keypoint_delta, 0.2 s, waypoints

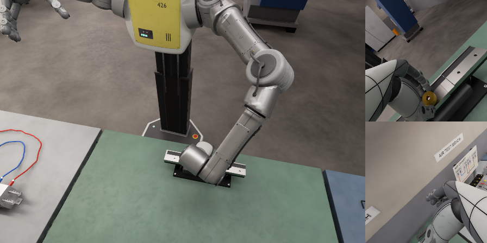R -325 217 454, 44 53 -73, -89 17 -42, 104, tips 9 -10 133, 25 112 135, 7 113 135, -11 113 131. L 103 767 388, 1 100 0, -42 0 -91, 26, tips 15 -29 134, 25 -71 136, 6 -71 135, -12 -67 132. Camera 1727, 1 79 62, 100 -2 0

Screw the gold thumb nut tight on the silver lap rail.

R501500500500500500500500500 L502500500521500489475500509t500503500i501497500m500497500r500497500
